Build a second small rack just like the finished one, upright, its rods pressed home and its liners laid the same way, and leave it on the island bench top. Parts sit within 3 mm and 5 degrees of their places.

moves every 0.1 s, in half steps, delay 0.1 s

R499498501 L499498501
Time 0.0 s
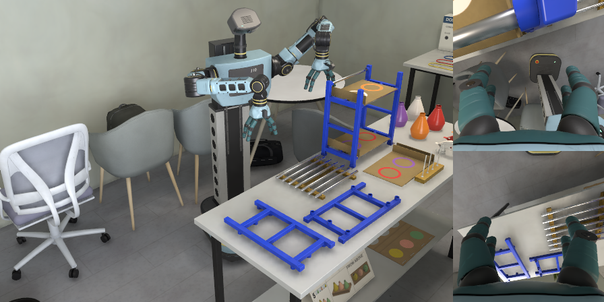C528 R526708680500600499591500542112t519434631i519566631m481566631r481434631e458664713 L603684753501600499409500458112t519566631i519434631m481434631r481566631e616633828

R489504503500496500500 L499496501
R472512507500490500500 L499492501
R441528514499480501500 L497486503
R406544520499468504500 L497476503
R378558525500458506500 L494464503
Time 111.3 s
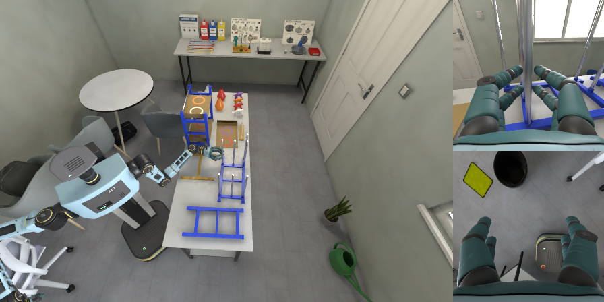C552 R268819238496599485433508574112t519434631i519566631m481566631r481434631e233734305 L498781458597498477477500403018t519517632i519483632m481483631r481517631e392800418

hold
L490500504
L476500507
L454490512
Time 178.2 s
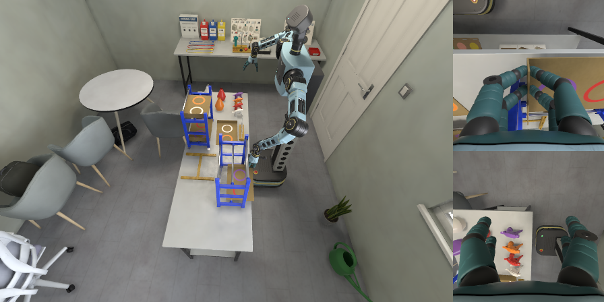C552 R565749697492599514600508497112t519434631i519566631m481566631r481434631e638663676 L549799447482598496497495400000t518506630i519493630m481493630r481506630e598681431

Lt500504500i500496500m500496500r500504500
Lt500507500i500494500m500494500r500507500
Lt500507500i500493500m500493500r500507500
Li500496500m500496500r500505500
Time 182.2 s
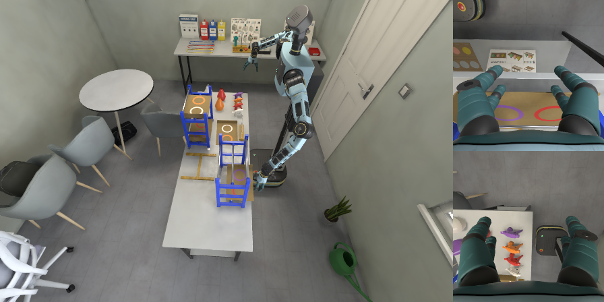C552 R565749697492599514600508497112t519434631i519566631m481566631r481434631e638663676 L559806413481598502496501400079t518548631i519452631m481452631r481548631e611692435

L464498501
L464498501
L464498501
L464500501
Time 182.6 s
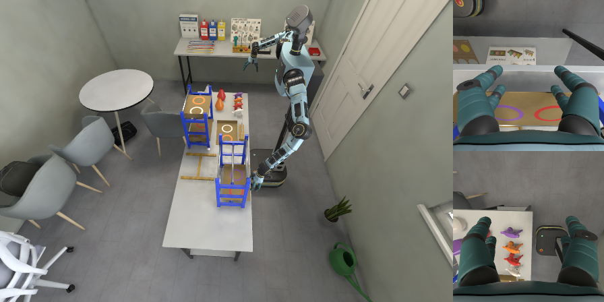C552 R565749697492599514600508497112t519434631i519566631m481566631r481434631e638663676 L553806414481598502496501400079t518548631i519452631m481452631r481548631e608694436

L470500501
L476500501
hold
L494500500
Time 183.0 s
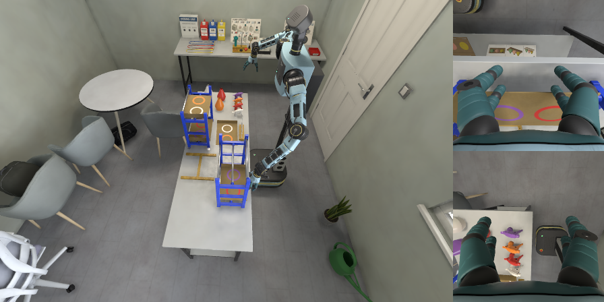C552 R565749697492599514600508497112t519434631i519566631m481566631r481434631e638663676 L548806414481598502496501400079t518548631i519452631m481452631r481548631e606697437

hold
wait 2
L498498500
hold
L496498500
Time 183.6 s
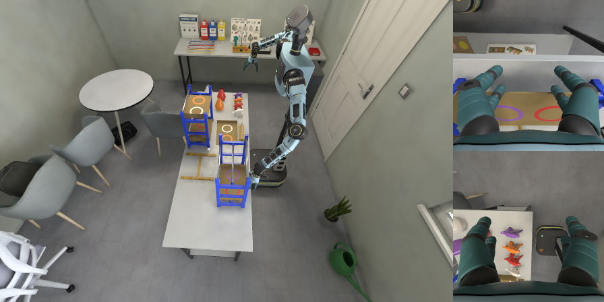C552 R565749697492599514600508497112t519434631i519566631m481566631r481434631e638663676 L548806414481598502496501400079t518548631i519452631m481452631r481548631e606697437

L494500500
L492500500
L492500500
L494500500
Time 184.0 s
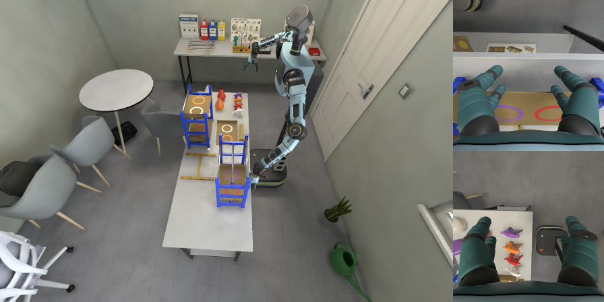C552 R565749697492599514600508497112t519434631i519566631m481566631r481434631e638663676 L547806414481598502496501400079t518548631i519452631m481452631r481548631e605697437

L494500500
hold
L500498500
L508498500
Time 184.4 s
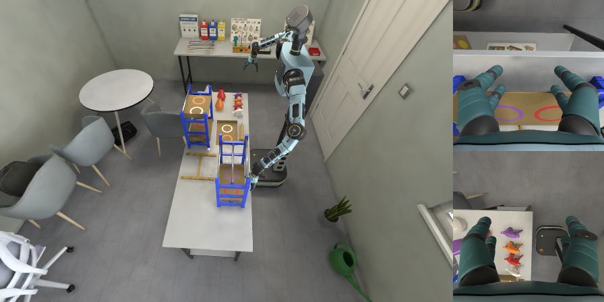C552 R565749697492599514600508497112t519434631i519566631m481566631r481434631e638663676 L546806414481598502496501400079t518548631i519452631m481452631r481548631e605698438

L516498499
L526490499
L534482499
L536474499
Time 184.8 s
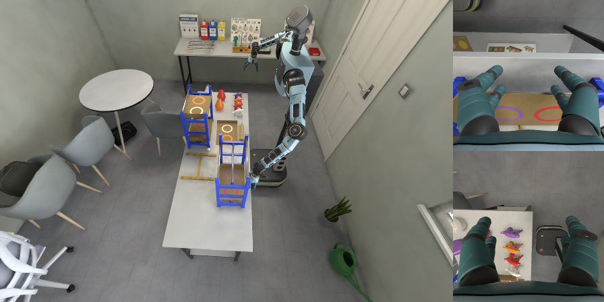C552 R565749697492599514600508497112t519434631i519566631m481566631r481434631e638663676 L548805414480598501497501400079t518548631i519452631m481452631r481548631e607695436

L532472499
L522478499
hold
hold
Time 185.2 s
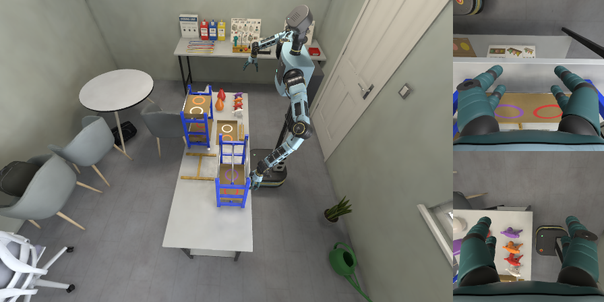C552 R565749697492599514600508497112t519434631i519566631m481566631r481434631e638663676 L553802414480598501496500400079t518548631i519452631m481452631r481548631e609689433

L502498500
hold
hold
L505498520504502496500t500489500i500512500m500511500r500488500
L508494546508502494500
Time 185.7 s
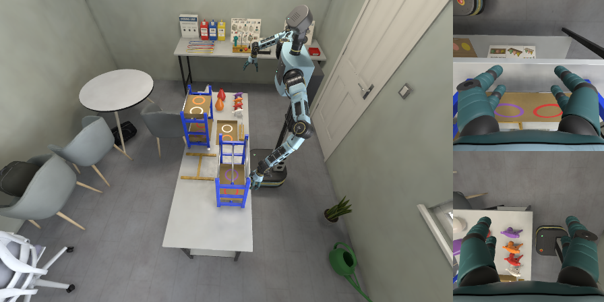C552 R565749697492599514600508497112t519434631i519566631m481566631r481434631e638663676 L553801414480598502496501400079t518548631i519452631m481452631r481548631e609689433

L511488588516502487500t500489500i500512500m500511500r500488500
L514482624521500483500t500489500i500512500m500511500r500488500
L511478650521502481500t500488500i500512500m500512500r500488500
L508478664517504479500t500488500i500512500m500512500r500488500
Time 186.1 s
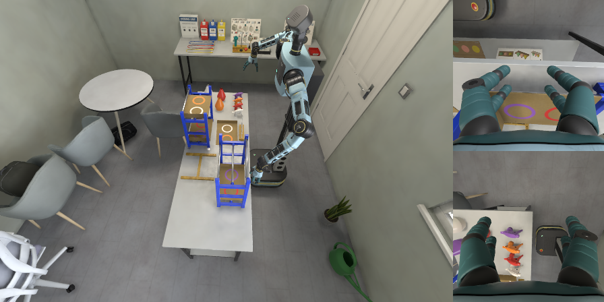C552 R565749697492599514600508497112t519434631i519566631m481566631r481434631e638663676 L554800425486599508496507400053t518535631i519465631m481464631r481535631e608685432

L502478670511506482500t500488500i500512500m500513500r500488500
L496478672505506484500t500494500i500506500m500508500r500495500
L488476671502506488500t500495500i500506500m500506500r500494500
L480474669498504494500t500497499i500503499m500503499r500497499
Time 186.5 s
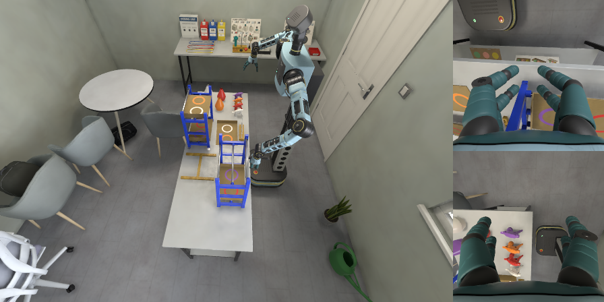C552 R565749697492599514600508497112t519434631i519566631m481566631r481434631e638663676 L556796451497599515495515401026t518521632i519478631m481478631r481522631e607684431

L470468665492504502500t500493498i500509497m500508497r500491497
L462462663488502508500t500499500i500502500m500502500r500498500
L456458664486502514500
L452456662487500518500
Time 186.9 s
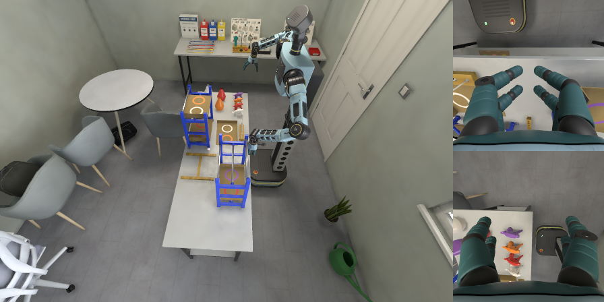C552 R565749697492599514600508497112t519434631i519566631m481566631r481434631e638663676 L551791482498599511492510401016t518516631i519484630m481483630r481516630e606699438

L447450658487498522500
L445446654489494526500i500499500
L439440648493492530500
L435434644497490534500
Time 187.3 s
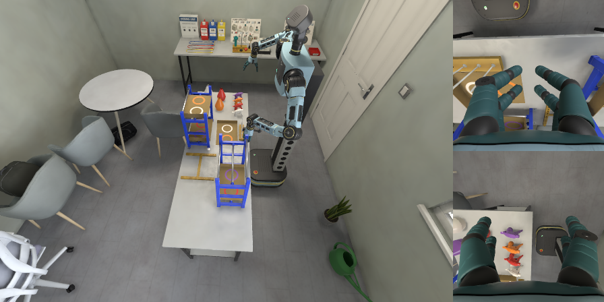C552 R565749697492599514600508497112t519434631i519566631m481566631r481434631e638663676 L544785504488599504492503400019t518518631i519483631m481482631r481518631e603711448

L433432640499490536500
L435434634501490536500
L446446612501492530500
L461460581501494524500
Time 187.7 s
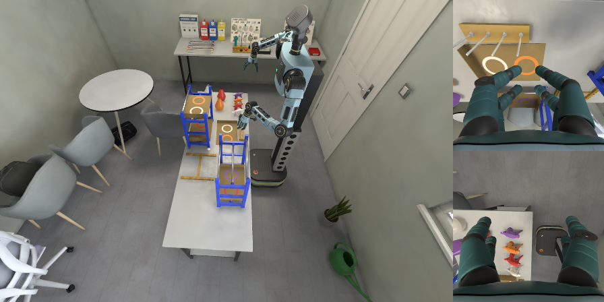C552 R565749697492599514600508497112t519434631i519566631m481566631r481434631e638663676 L532774527469595501498500400020t518518631i519482631m481482631r481518631e596723465

L478476547
hold
L498496506
hold
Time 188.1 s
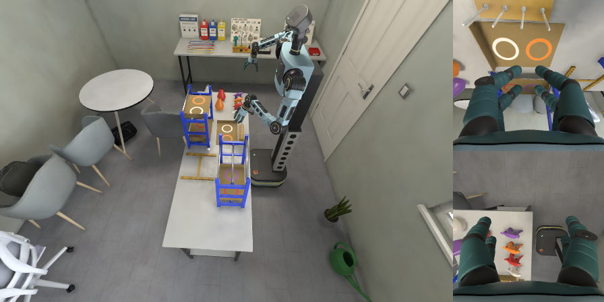C552 R565749697492599513600508497112t519434631i519566631m481566631r481434631e638663676 L527769538460592500500500400020t518518631i519482631m481482631r481518631e592726474

hold
hold
hold
hold
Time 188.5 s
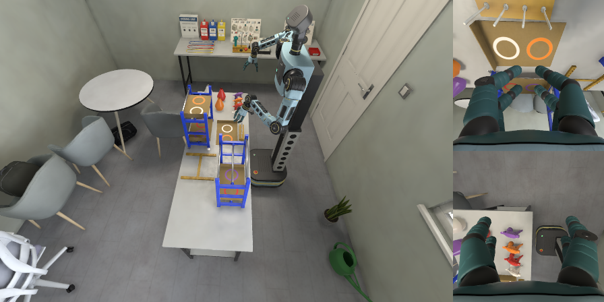C552 R565749697492599513600508497112t519434631i519566631m481566631r481434631e638663676 L527769538460592500500500400020t518518631i519482631m481482631r481518631e592726474

L502500496
hold
hold
hold
B500499499
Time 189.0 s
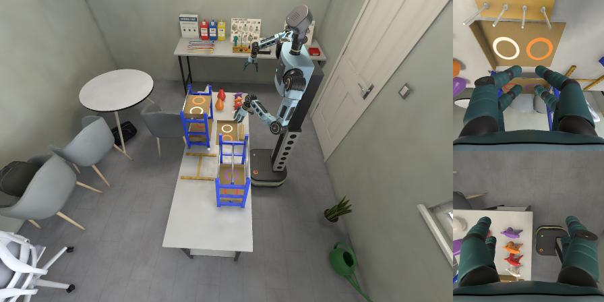C552 R565749697492599513600508497112t519434631i519566631m481566631r481434631e638663676 L527769538460592500500500400020t518518631i519482631m481482631r481518631e592726474

B500492490
L502498498 B501479474
B501467460
B501462454
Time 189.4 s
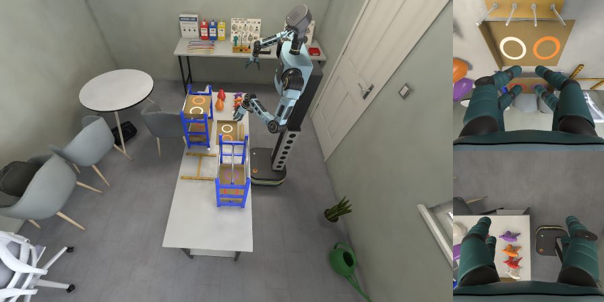C552 R574748706493599515599508491112t519434631i519566631m481566631r481434631e646663683 L526769550460592504493501400020t518518631i519482631m481482631r481518631e587726484

B501466457
B501476469
B501488488
B499489509
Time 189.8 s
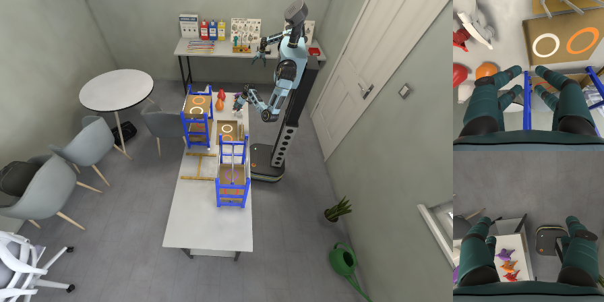C552 R589750726494599514598508481112t519434631i519566631m481566631r481434631e657663690 L526769575460592506484499401020t518518631i519482631m481482631r481518631e581726498

B497479527
B497467539
B497463543
B497467537
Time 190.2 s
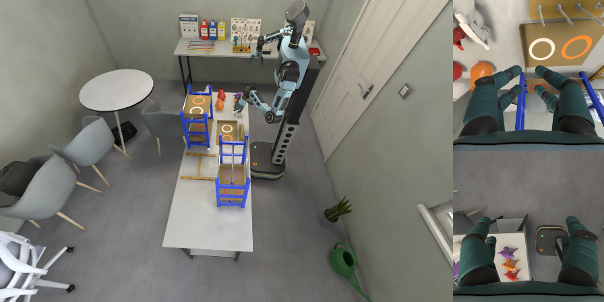C552 R579748726493599515599508490112t519434631i519566631m481566631r481434631e652663701 L529769571460592504493501400020t518518631i519482631m481482631r481518631e588726503

B498480523
hold
hold
hold
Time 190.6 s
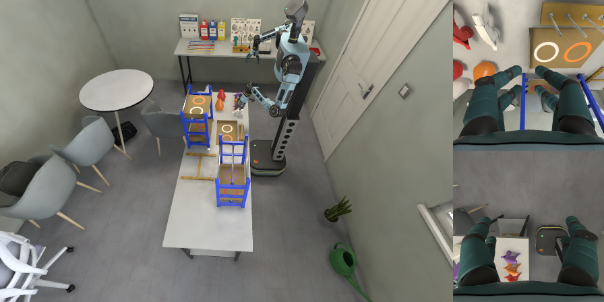C552 R572750735492599513600508496112t519434631i519566631m481566631r481434631e645663711 L531769576460591500499500400020t518518631i519482631m481482631r481518631e596726509

hold
hold
hold
hold
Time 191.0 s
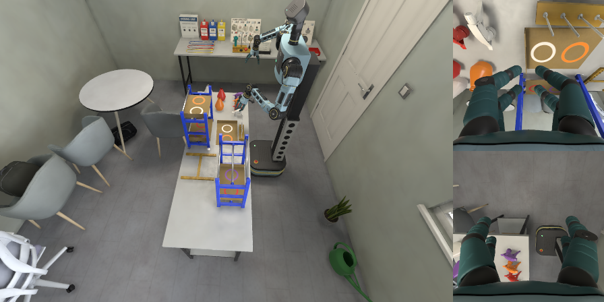C552 R572749733493599514600508495112t519434631i519566631m481566631r481434631e644663711 L531769574460592501498500400020t518518631i519482631m481482631r481518631e595726509

hold
hold
hold
hold
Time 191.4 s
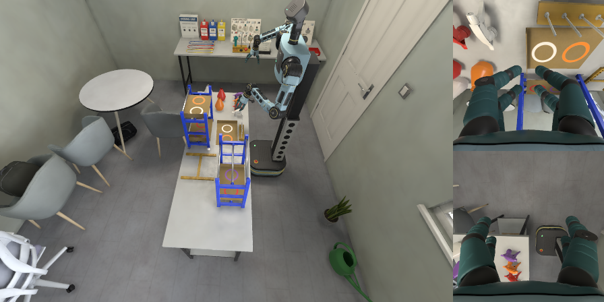C552 R572749733492599514600508496112t519434631i519566631m481566631r481434631e645663711 L531769574460592501498500400020t518518631i519482631m481482631r481518631e595726509

hold
L494508498500498502500
L484518493498494506500
L464536497498492508500
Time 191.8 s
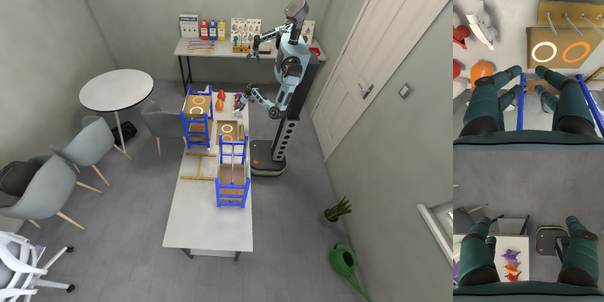C552 R572749733492599513600508495112t519434631i519566631m481566631r481434631e645663711 L531770575459591501499500400020t518518631i519482631m481482631r481518631e595726510

L448552510498492510500
L431566522498494508500
L419576525
L415582517502502500500
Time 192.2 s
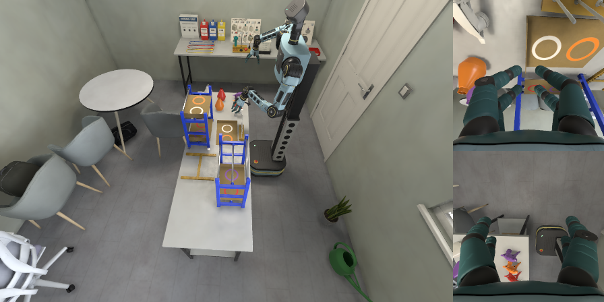C552 R572749733492599514600508495112t519434631i519566631m481566631r481434631e645663711 L522778576455589497503499400020t518518631i519482631m481482631r481518631e593727514

L416584505504506496500
L432570496504508494500
L450550492504508492500
L472528493
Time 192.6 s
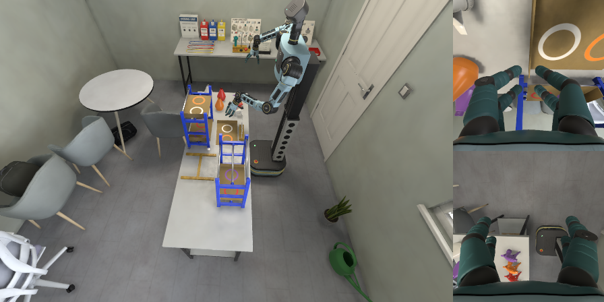C552 R572749733492599514600508495112t519434631i519566631m481566631r481434631e645663711 L508792578458591499500499400020t518518631i519482631m481482631r481518631e583725523

hold
L498504498502502500500
hold
hold
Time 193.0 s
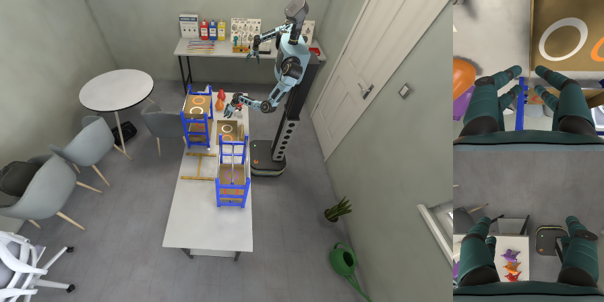C552 R572749733492599514600508495112t519434631i519566631m481566631r481434631e645663711 L506794578459591501499500400020t518518631i519482631m481482631r481518631e582725524

hold
L502510496t500497499i500503499m500504499r500497499
L502524496t500492497i500511496m500512496r500488496
L502544494500502500500t500497499i500504499m500504499r500496499
L502558494t500493498i500511496m500512496r500489496
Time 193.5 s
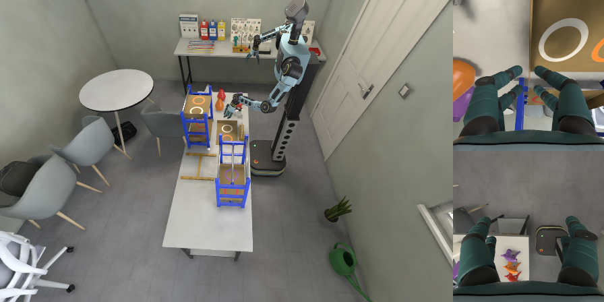C552 R572749733492599514600508495112t519434631i519566631m481566631r481434631e645663711 L506795577459591501499501400014t518515630i519485630m481485630r481515630e582725524

L504562494t500501501i500500501m500500501r500500501
L504560494t500495498i500507497m500508497r500492497
L504550494t500503502i500495503m500494503r500506503
L504540496
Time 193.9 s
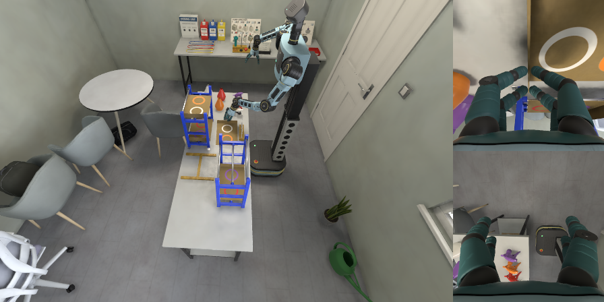C552 R572749733492599514600508495112t519434631i519566631m481566631r481434631e645663711 L506806577459591501498500400002t518510629i519492628m481493628r481507628e581725529

L504528498t500504502i500494503
L504520498
hold
L502504498m500499500
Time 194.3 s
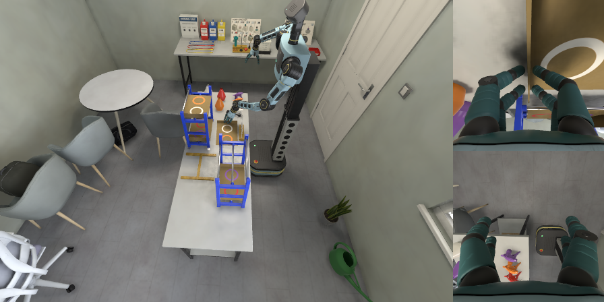C552 R572749733492599514600508495112t519434631i519566631m481566631r481434631e645663711 L506811577459591501498500400011t518514631i519487631m481487631r481514631e580725531

hold
hold
Lt500495500i500505500m500506500r500495500
Lm500505500
Lt500495500i500505500m500505500r500495500
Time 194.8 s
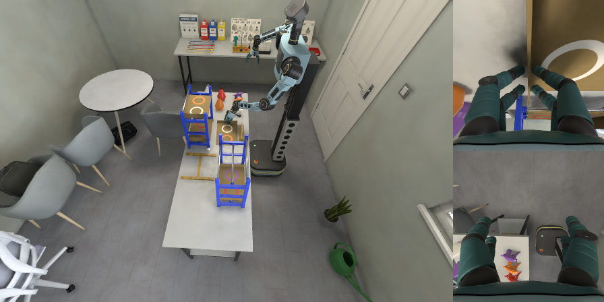C552 R572749733492599514600508495112t519434631i519566631m481566631r481434631e645663711 L506811576459591501498500400008t518512631i519488631m481488631r481512631e580725531

Lt500495500i500505500m500506500r500495500
Lt500495500i500505500r500495500
Lt500499499i500502499m500502499r500498499
Lt500492495i500513493m500513493r500487493
Lt500484491i500524485m500525485r500476485
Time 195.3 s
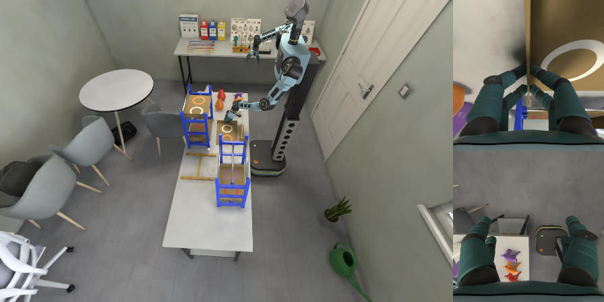C552 R572749733492599514600508495112t519434631i519566631m481566631r481434631e645663711 L506811576459591501498500400000t518507630i519493631m481493631r481507631e580725531

Lt500479488i500530479m500531479r500469479
Li500529480r500470480
Lt500481489
L502494498
L502482498
L500464498
L500444498
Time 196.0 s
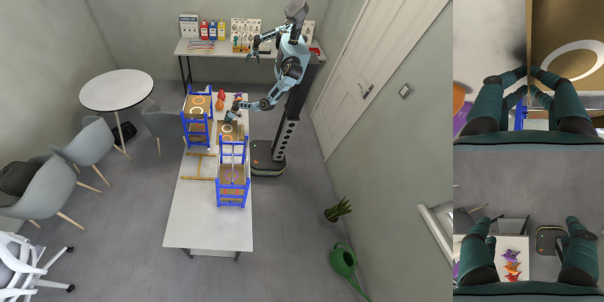C552 R572749733492599514600508495112t519434631i519566631m481566631r481434631e645663711 L506810576459591501498500400000t518506630i519493630m481494631r481507630e581725529

L500424500
L500408500
L500396498
L500388494
